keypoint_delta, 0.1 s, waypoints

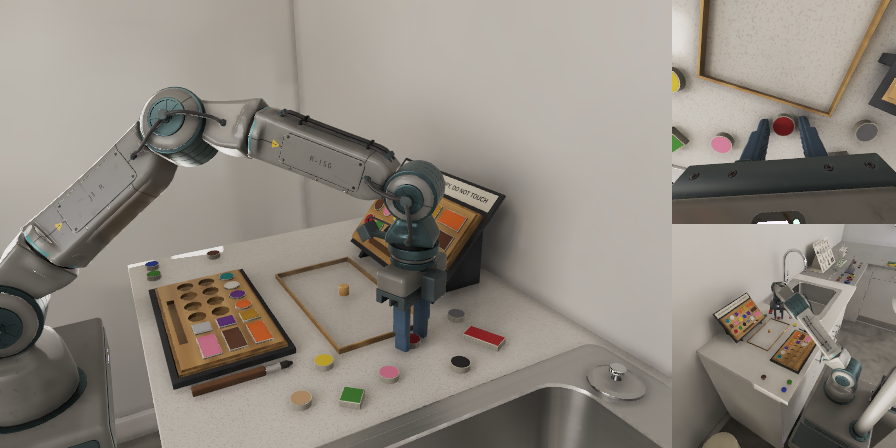R 95 431 642, 0 100 0, 66 0 75, 36. Base. Camera 447, -1 36 93, 100 4 0

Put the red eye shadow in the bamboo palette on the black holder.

R499500500506500504498499495 B500500500
